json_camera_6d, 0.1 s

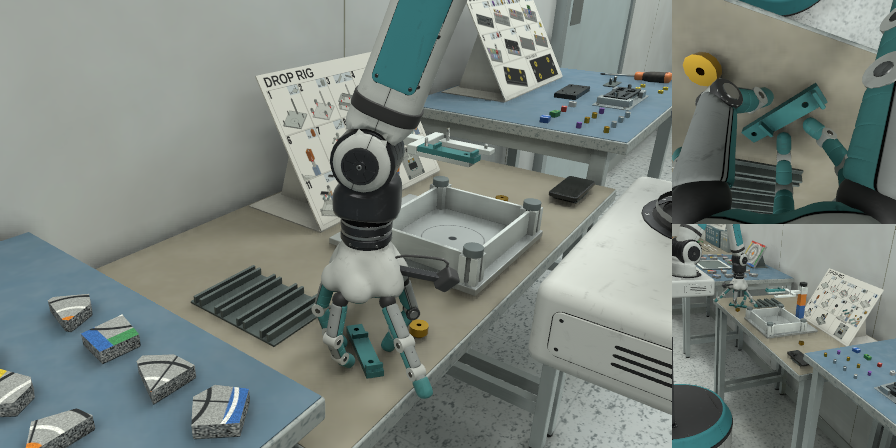R 35 153 752, 0 91 42, -97 10 -21, 46, tips 0 -31 147, 113 -37 129, 18 25 147, -18 25 146, -113 -37 129. Base. Camera 471, 0 -91 -42
{"arm": {"position": [0.035, 0.153, 0.752], "rotation": [0.230, 0.411, -0.882, -0.973, 0.098, -0.208], "gripper": 0.046, "thumb": [0.000, -0.031, 0.147], "index": [0.113, -0.037, 0.129], "middle": [0.018, 0.025, 0.147], "ring": [-0.018, 0.025, 0.146], "little": [-0.113, -0.037, 0.129]}, "base": [0.000, 0.000, 0.000]}

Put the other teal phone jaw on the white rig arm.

{"arm": {"position": [0.035, 0.154, 0.753], "rotation": [0.230, 0.412, -0.882, -0.973, 0.099, -0.207], "gripper": 0.039, "thumb": [0.000, -0.027, 0.147], "index": [0.113, -0.037, 0.129], "middle": [0.015, 0.021, 0.147], "ring": [-0.016, 0.022, 0.146], "little": [-0.113, -0.037, 0.129]}, "base": [0.000, 0.000, 0.000]}
